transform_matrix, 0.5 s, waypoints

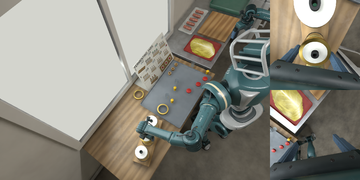R 379 -337 285, 0 0 -100, -17 -99 0, 110. L 131 660 145, 0 0 -100, -89 -46 0, 92. Base. Camera -214 710 1400, 49 -11 -87, -49 -86 -16
right matrix: 0.985 -0.170 0.002 0.379 -0.170 -0.985 0.004 -0.337 0.002 -0.004 -1.000 0.285; gripper: 0.110
left matrix: 0.459 -0.888 0.003 0.131 -0.888 -0.459 -0.003 0.660 0.004 -0.002 -1.000 0.145; gripper: 0.092
base: 0.000 0.000 0.000

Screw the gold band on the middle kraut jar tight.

right matrix: 0.985 -0.170 0.002 0.379 -0.170 -0.985 0.002 -0.335 0.002 -0.002 -1.000 0.285
left matrix: -0.322 -0.947 -0.004 0.131 -0.947 0.322 -0.001 0.662 0.002 0.004 -1.000 0.134; gripper: 0.082
